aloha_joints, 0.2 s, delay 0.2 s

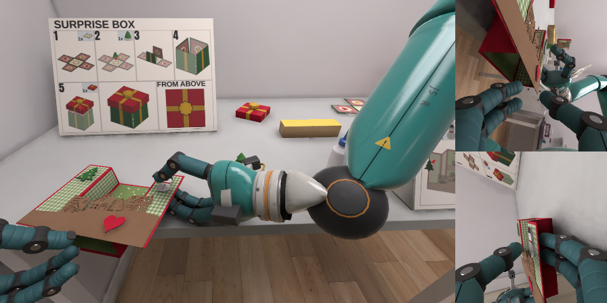R joints 77 49 -121 118 -53 -58 -49, 424 -39 45, 68 68 -26, -19 -18 -97, 20, tips 0 -19 146, 12 18 146, -12 18 147. L joints 10 26 -8 102 97 -73 105, 366 88 47, 10 -96 -26, 2 -26 97, 20, tips 0 19 146, 12 -18 146, -12 -18 147. Torso joints 483. Base. Head -24 34. Camera 189 -36 257, 76 -34 -56, -41 -91 0
[0.171, 0.454, -0.131, 1.789, 1.692, -1.268, 1.831, 0.16, 0.000, 0.019, 0.146, 0.012, -0.018, 0.146, -0.012, -0.018, 0.147, 1.347, 0.855, -2.119, 2.051, -0.916, -1.015, -0.849, 0.16, 0.000, -0.019, 0.146, 0.012, 0.018, 0.146, -0.012, 0.018, 0.147, 0.483, 0.000, 0.000, 0.000, -0.419, 0.595]

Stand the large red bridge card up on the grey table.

[0.170, 0.454, -0.131, 1.789, 1.692, -1.268, 1.832, 0.16, 0.000, 0.019, 0.146, 0.012, -0.018, 0.146, -0.012, -0.018, 0.147, 1.345, 0.856, -2.120, 2.050, -0.920, -1.015, -0.847, 0.08, 0.000, -0.014, 0.146, 0.012, 0.014, 0.146, -0.012, 0.013, 0.147, 0.483, 0.000, 0.000, 0.000, -0.419, 0.595]
